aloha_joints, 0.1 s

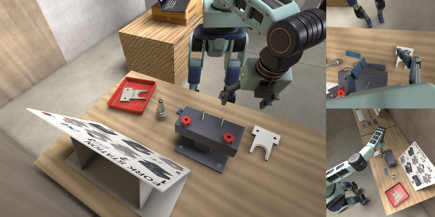R joints 26 77 70 59 120 -95 33, 602 14 152, -28 0 -96, 6 100 -2, 108. Torso joints 437. Camera 1001 -170 579, -63 -13 -76, -13 99 -7
[0.454, 1.337, 1.229, 1.032, 2.086, -1.662, 0.568, 0.78, 0.437]

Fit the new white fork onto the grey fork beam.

[0.401, 1.341, 1.225, 1.019, 2.105, -1.589, 0.759, 0.78, 0.437]
